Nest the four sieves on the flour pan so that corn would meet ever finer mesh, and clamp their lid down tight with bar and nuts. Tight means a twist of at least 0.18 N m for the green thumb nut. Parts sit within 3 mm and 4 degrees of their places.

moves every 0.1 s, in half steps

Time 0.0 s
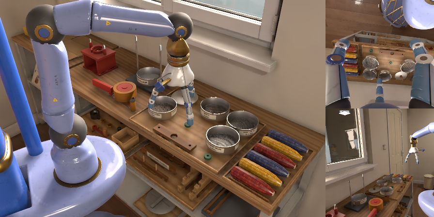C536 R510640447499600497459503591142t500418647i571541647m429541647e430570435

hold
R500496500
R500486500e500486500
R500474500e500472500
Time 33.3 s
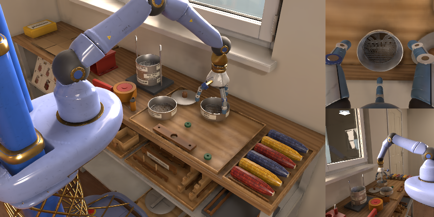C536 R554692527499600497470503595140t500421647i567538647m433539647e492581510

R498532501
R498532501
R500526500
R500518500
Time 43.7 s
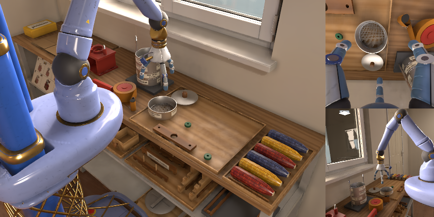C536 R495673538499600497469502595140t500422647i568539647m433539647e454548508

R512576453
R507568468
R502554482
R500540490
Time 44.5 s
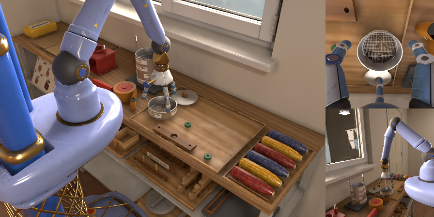C536 R497691530499600497469503595140t500422647i568539647m433539647e465556513

R500514500500502500500
R500528500
R501532502
R498532501
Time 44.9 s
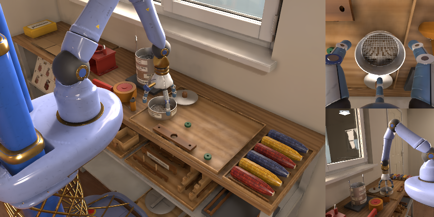C536 R497695530499600497470503595140t500422647i568539647m433539647e468559515

R499526498
R500516500
R500508500
hold
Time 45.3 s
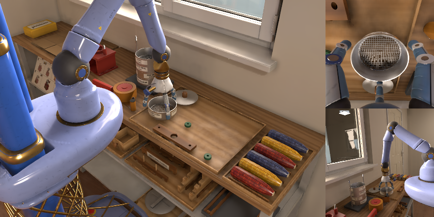C536 R497700530499600497470503595140t500422647i568539647m433539647e470562516

hold
Rt500503500i498499500m502499500
Rt500509500i493496500m507496500
Rt500512500i491494500m510495500
Rt500505500i499499500m501500500
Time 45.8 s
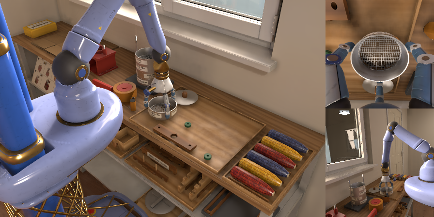C536 R497700530499600497470503595122t500432647i560535647m440535647e470562516

Rt500506502i490494502m511494502
Rt500519502i472484502m528483501
Rt500534500i455474496m545473495
Rt500535499i455474495m546474494
Rt500534498
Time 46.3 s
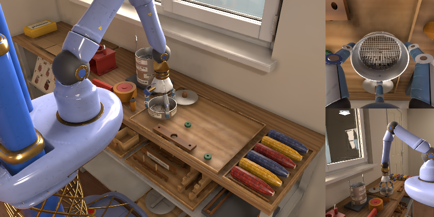C536 R497700530499600497470503595117t500434648i558533648m443533648e470562516

Rm545474494
Rt500532498i457476495m543475494
Rt500530499i460477496m541476495
Rt500527500i463479498m538478497
R500496500t500524501i467481499m534480499
R500474500t500522501i469483500m532481499
R500446500t500522501i470483500m530482500
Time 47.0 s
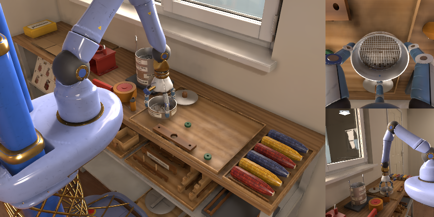C536 R497698530499600497470503595118t500433648i558533648m442533648e469561515

R497422502i471484500
R496406508
R494398519m531482499
R491398533t500523501i470483500e435456472
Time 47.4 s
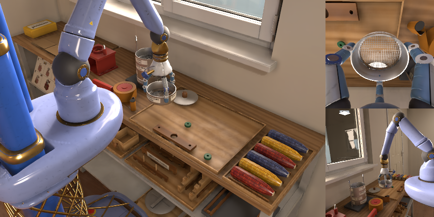C536 R496678532499600497470502595118t500433648i558533648m442533648e457549508

R491400543e441466475
R490402546e453472474
R490402546500498500500
R490402548
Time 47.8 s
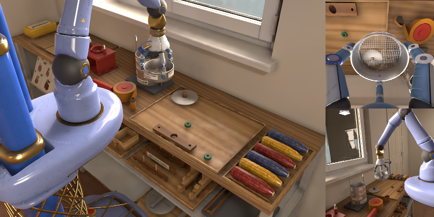C536 R494656542500600497469502595118t500433648i558533648m442533648e445542501

R489410554
R488420564
R485440581
R480462594
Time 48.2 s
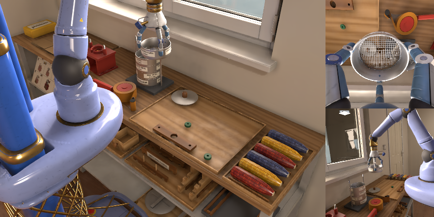C536 R491639556500600497469503595118t500433648i558533648m442533648e442541501

R475482602
R471496603
R473502601
R473502599
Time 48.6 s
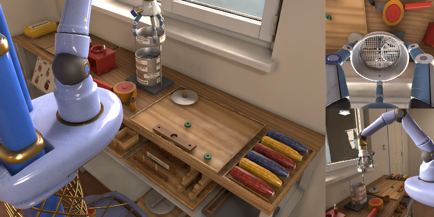C536 R485637576499600496469503595118t500433648i558533648m442533648e442549514

R477500586
R479502572
R487514548e496532537
R493526525
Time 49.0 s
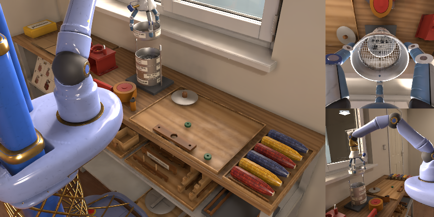C536 R480637594499600496469503595118t500433648i558533648m442533648e442557525

R497518509
hold
hold
hold
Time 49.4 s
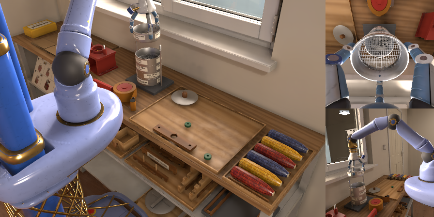C536 R480641596499600497469503595118t500433648i558533648m442533648e442559526

R503518501
R504538502
R504548502
R503550501
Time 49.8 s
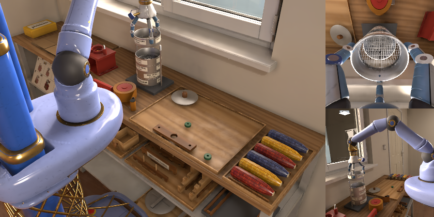C536 R480648596499600497469503595118t500433648i558533648m442533648e443561528

R503546501i470482500m531481499
R501542502
R500532500
R501522497
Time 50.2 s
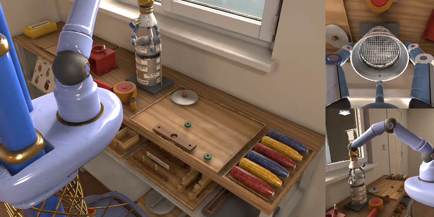C536 R481658596499600497469503595118t500433648i558533648m442533648e444564531

R501512497
hold
hold
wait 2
R499498498
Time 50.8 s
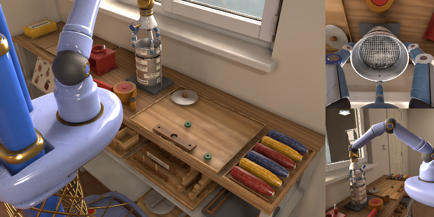C536 R481659596499600497469502595118t500433648i558532648m442533648e444564531

R499500498
R499504498
R499508498
R500508500
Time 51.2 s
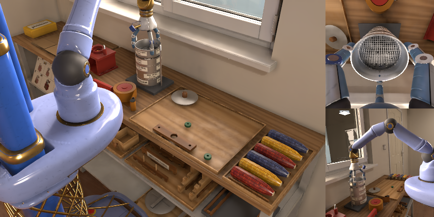C536 R480661596499600497469502595118t500433648i558532648m442533648e444564531

R502508499
R501508497
R499506498
hold
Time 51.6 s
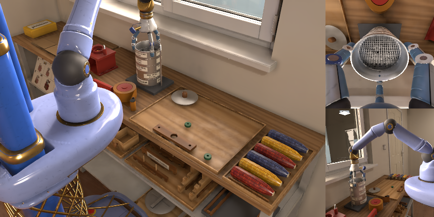C536 R480663596499600497469502595118t500433648i558532648m442533648e444565532

hold
Rt500524501m531480499
hold
Rt500512501i485491501m516490501
Rt500501500i501500500m500501500
Rt500499500m499501500
R500496500t500499500i501501500m499501500
R500494500t500498500i501501500m499500500
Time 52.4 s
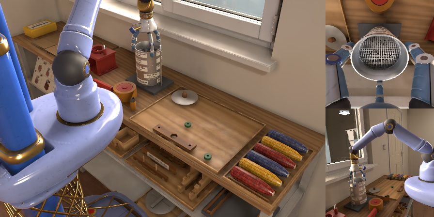C536 R480662596499600497469502595122t500431648i560533648m440534648e444565532

R500492500t500498500i502501500m498501500
R499484498t500491499i508505500m492505500
R501466497i507505499
R501452497t500495499m496503499
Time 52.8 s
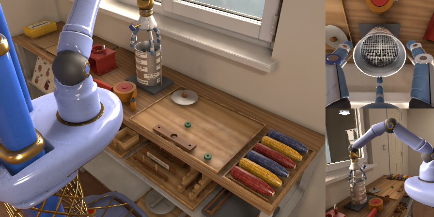C536 R480658596499600497469502595138t500423647i567538648m433538648e444563530

R500450500i500501499
R499462503
R500482500
hold
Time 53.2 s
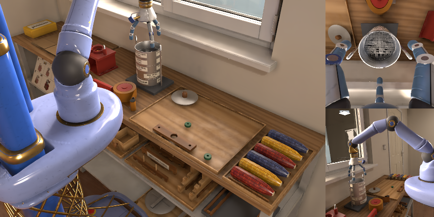C536 R480650596500600497469502595139t500422646i567539647m433539647e444561528

R500500500
hold
R502486499t500507501i496498500m504497500
R505462494t500512501i491495500m509495500
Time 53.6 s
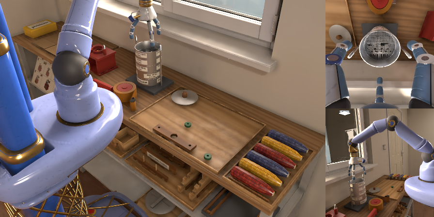C536 R481649596499600497469502595137t500423647i566538647m434538647e444561528

R523458477t500512500i491495500m510494500
R548472453t500508499i491495499m509495499
R563488437t500505499i491495499m509495499e518478473
R572498431t500504500i491494500m510494500e522484475
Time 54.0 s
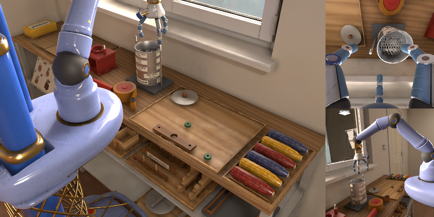C536 R490643587499600498469502595109t500436646i554531647m446531646e446556522

R572508431t500505500i490494500m511494500e527488476
R570520432t500507500i489494500m511494500e530494480
R565532436t500508500i490494500m511494500e531500486
R558548443t500509500i490494500m511494500e533508495
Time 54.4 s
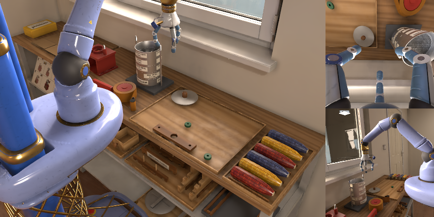C536 R507649570499600498469502595082t500445646i541523647m461523646e453554518

R552564452t500508500i490494500m510494500e534518503
R545574459t500508500i490494500m510494500e536524509
R538582464t500510500i491495500m504497500e535528512
R536584463t500512500i495498500m504498500
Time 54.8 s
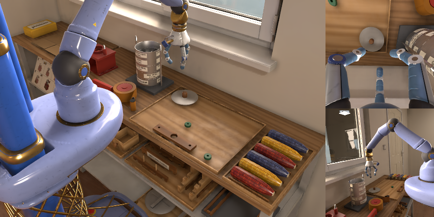C536 R516666561499600497469502595059t500457647i529517647m470517646e461559519

R531584467500500500500t500512500i496498500m503498500
R527584472t500502500m501499500
R521578478t500507498i488492496m512493496
R513568484t500502500i500499500m501499500
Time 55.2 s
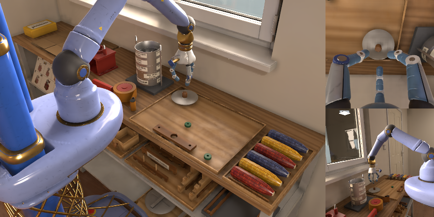C536 R522682556498600497469502595047t500464646i525514646m474515646e470568522

R508556490t500504501
R502544496t500503500i498499500m503499500
R502528499t500502500i502502501m498501501
hold
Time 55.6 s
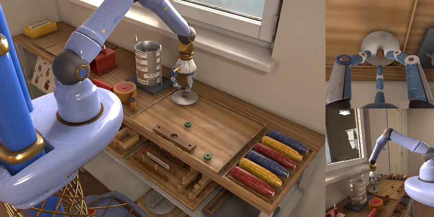C536 R523692555499600497469502595042t500469646i524514646m476514646e474573523

R500500500
Ri502501500
Rm499501500
R498510501
R498528504
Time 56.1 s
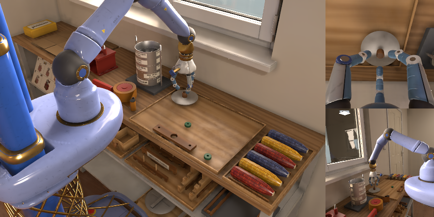C536 R522693555499600497469502595046t500469646i527515647m473515647e474574524

R499538506500502500500
R501536504
R500524500
hold
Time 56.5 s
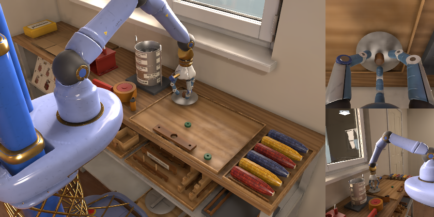C536 R523701556499600497470502595046t500469646i527515647m473516647e476579526

hold
hold
Rt500505500i495497500m505497500
Rt500511500i490494500m510494500
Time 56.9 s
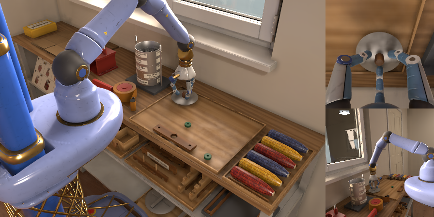C536 R522701556499600497470502595041t500472646i525514647m475514647e476579525

Rt500511500i490494500m510494500
Rt500503499i496497498m504497498
Rt500512495i483491492m517490492
Rt500503500i497499500m503499500
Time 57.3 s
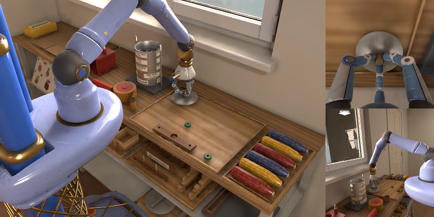C536 R522701556499600497470502595019t500482645i514508644m485508645e476579525

Rt500509497i489494495m512494495
Rt500518490i478487485m522487485
Rt500523486i472484478m528484478
Rt500520489i475486482m525485482
hold
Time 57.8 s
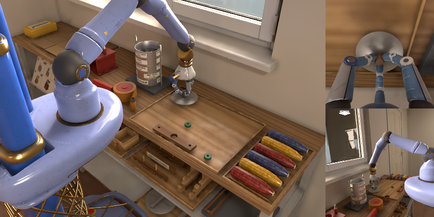C536 R522701556499600497470502595017t500483645i514508644m486508645e476579526

hold
R498474501m525485482
R498448501e478468496
R496424501
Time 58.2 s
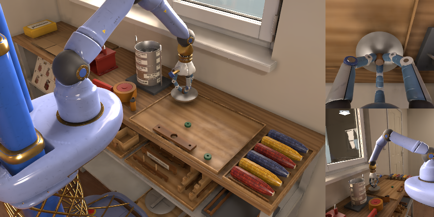C536 R522693556499600497470502595017t500483645i514508644m486508645e474575525

R497410502
R493404507
R487400513
R484398516
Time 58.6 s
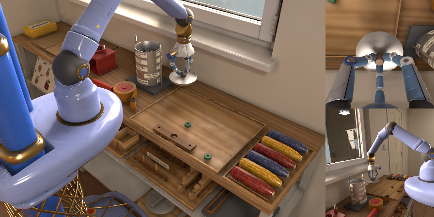C536 R520672558499600498470502595017t500483645i514508644m486508645e466563520

R486396515
R489394515498498501500
R484398519
R473404528
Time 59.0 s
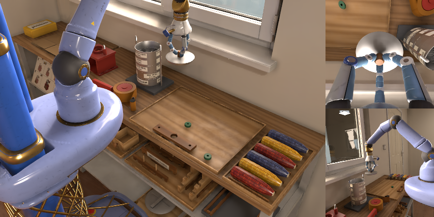C536 R517652561499600497469502595017t500483645i514508644m486508645e460555515

R461416542e464482498
R445438555e462492509
R432460566
R425480571
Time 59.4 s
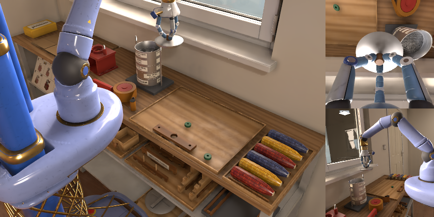C536 R503637574499600497469503595017t500483645i514508644m486508645e452552516

R423494572500500500500
R425500571
R427502567
R436504559
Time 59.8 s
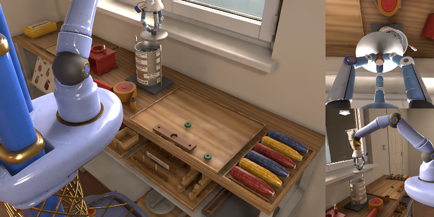C536 R486637590499600496469503595017t500483645i514508644m486508645e446555522

R449506550
R468516532
R484526516
R495518506
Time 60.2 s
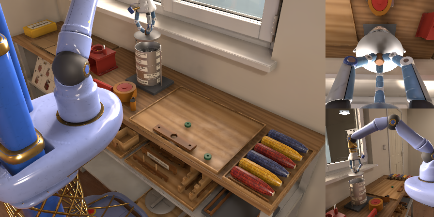C536 R480641596499600496469503595017t500483645i514508644m486508645e443559526

hold
hold
R499498498
R499502498
R500520500
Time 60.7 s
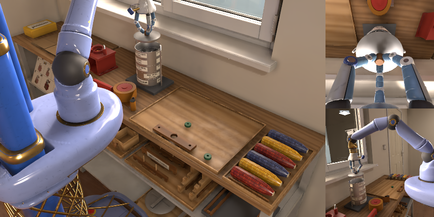C536 R480642596499600497469503595017t500483645i514508644m486508645e443559526

R503540501
R503542501
R500530500
R499514498
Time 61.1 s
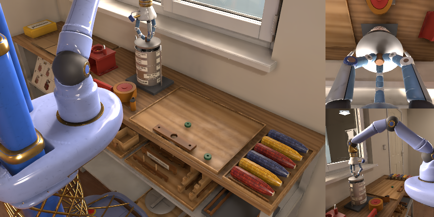C536 R480650596499600497469503595017t500483645i514508644m486508645e444561528

hold
hold
R500500500
R500504500
R502506499
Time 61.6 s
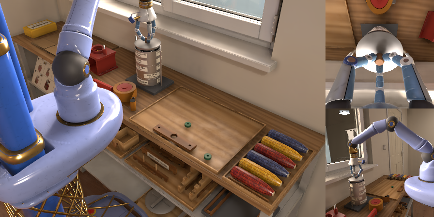C536 R480651596499600497469503595017t500483645i514508644m486508645e444561529

R502506499
R500508500
R500508500e495504506
R501508502
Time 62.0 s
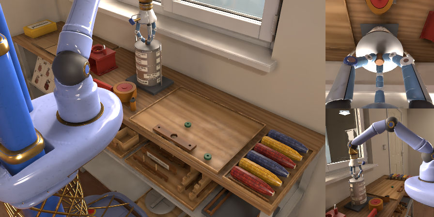C536 R480653596499600497469503595017t500483645i514508644m486508645e444562529

R501508502
R502508499
hold
hold
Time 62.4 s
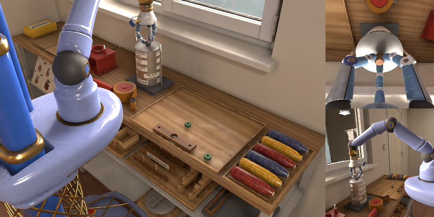C536 R480654596499600497469503595017t500483645i514508644m486508645e444563530

Rt500514493i481489488m519489488
R500498500t500505498i493496497m507496497
Rt500499500i501500500m499500500
R500496500t500499500i501501500m499501500
R500494500t500499500i501501500m499501500
R500490500t500498499i501501499m499501499
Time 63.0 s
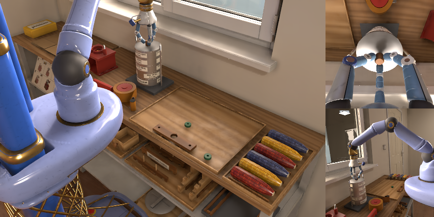C536 R480654596499600497469503595022t500480645i516509645m483510646e444563530

R500474500t500494500i505503500m495503500
R500458500t500490501i509505501m491505501
R499450498i509505501
R499448498i506504501m494503501
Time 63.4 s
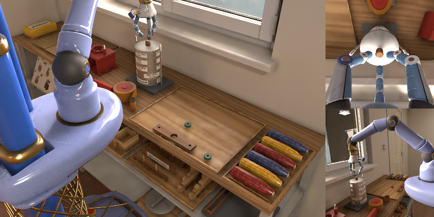C536 R480644596499600497469503595041t500471646i524514646m476514646e443560528

R500454500t500498501i504502501
R500462500
R500480500t500499500m499501500
R500494500
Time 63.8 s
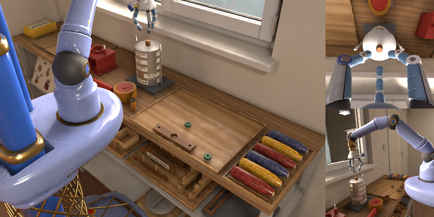C536 R480638596499600497469503595045t500469647i527515647m474515646e443558526

hold
hold
R507506475t500497500i503502500m497502500
R515512448t500491500i507504500m492504500
R521516425500502500500t500487500i511507500m489506500
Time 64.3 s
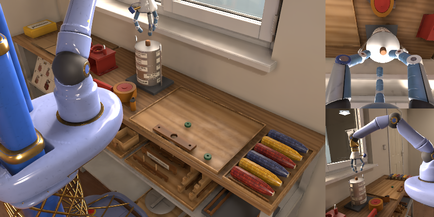C536 R482639591499600497469503595052t500466647i529517647m471517646e443555523

R522520412500508500500m491505500
R523522409500518500500
R523524406500526500500
R525528405498530501500e495476465
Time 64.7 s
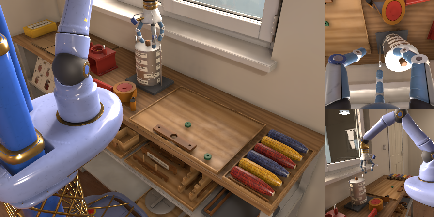C536 R487645571499600498481502598072t500456646i538522647m462522646e443547512

R526532407497532499500
R525536410497532499500
R525540410498532501500
R527544409498534501500
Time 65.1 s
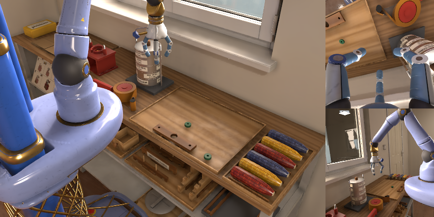C536 R493653550498600498506502600072t500456646i538522647m462522646e444544505

R526548411500532500500
R526548414499532498500
R526546414497532499500
R525546413498532501500
